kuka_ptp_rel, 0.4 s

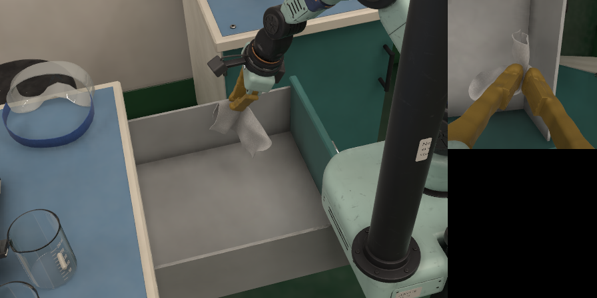R joints -35 28 109 16 18 -60, 362 238 185, 30 32 -90, 95 -19 25, 2. Torso joints 580. Camera -449 408 889, 70 -11 -71, -23 -97 -7

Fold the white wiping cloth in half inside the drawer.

PTP_REL {A1 -4.05, A2 1.83, A3 -3.87, A4 -22.09, A5 4.71, A6 24.34}
GRIP(5.5)
